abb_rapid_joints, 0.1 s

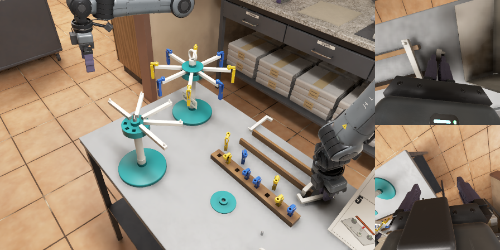R joints 29 -2 -3 75 -1 -98 5, 608 -210 1024, 9 0 -100, 0 -100 0, 94. L joints 44 77 -126 97 -25 -15 96, 53 508 825, -26 4 -97, 15 99 0, 11. Torso joints 698. Base. Camera 643 820 1594, -28 -68 -68, -92 39 0
T_ROB_R: MoveAbsJ [28.8,-1.5,-3.5,74.5,-1.1,-98.0,4.8], vmax, fine, tool0;
T_ROB_R: g_MoveTo 94.0;
T_ROB_L: MoveAbsJ [43.7,77.3,-125.7,96.9,-24.6,-15.0,95.7], vmax, fine, tool0;
T_ROB_L: g_MoveTo 10.9;
Set_torso [697.7];
Set_base [0.0,0.0,0.0];

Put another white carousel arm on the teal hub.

T_ROB_L: MoveAbsJ [46.1,82.1,-124.3,102.1,-27.7,-16.0,93.1], vmax, fine, tool0;
T_ROB_L: g_MoveTo 0.0;
Set_base [0.0,0.1,0.0];
